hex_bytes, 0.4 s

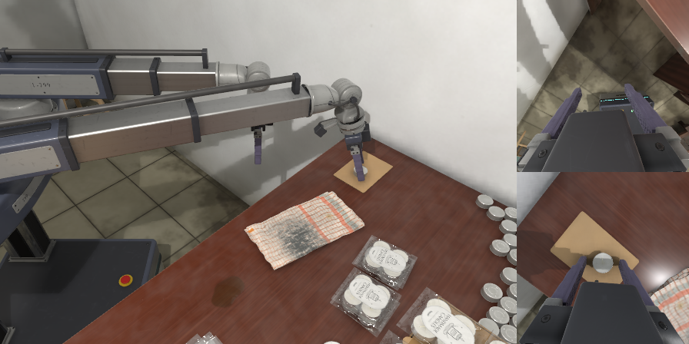R 284 722 804, 31 95 -5, -16 0 -99, 60. L 3 734 895, 0 100 0, 0 0 -100, 80. Camera 746, 0 68 74, 100 -1 0

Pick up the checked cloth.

8307FB78B8008008003F480C7FC779800800800000
